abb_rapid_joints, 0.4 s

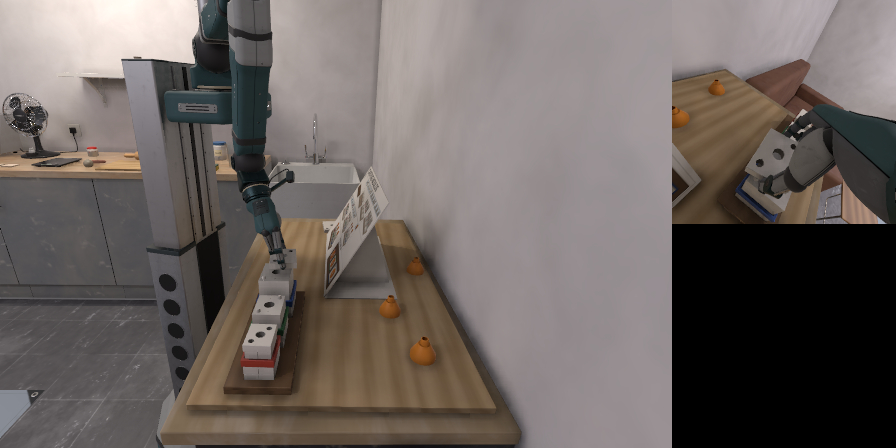R joints 48 68 130 -58 27, 341 -266 167, 27 11 -96, 36 -93 -1, 47, tips 15 4 125, 15 88 125, 6 45 63. Torso joints 985. Base. Camera 626 -952 528, -21 91 -36, 97 24 2
MoveAbsJ [47.7,67.9,130.0,-57.5,27.2], vmax, fine, tool0;
g_MoveTo 47.3;
Set_thumb [14.6,4.1,124.6];
Set_index [15.0,87.9,125.2];
Set_middle [6.3,44.9,63.5];
Set_torso [985.3];
Set_base [0.0,0.0,0.0];

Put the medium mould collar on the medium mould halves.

MoveAbsJ [54.4,67.3,119.0,-46.0,26.9], vmax, fine, tool0;
g_MoveTo 32.2;
Set_thumb [15.2,17.1,124.6];
Set_index [15.7,75.5,125.1];
Set_middle [6.3,45.0,63.5];
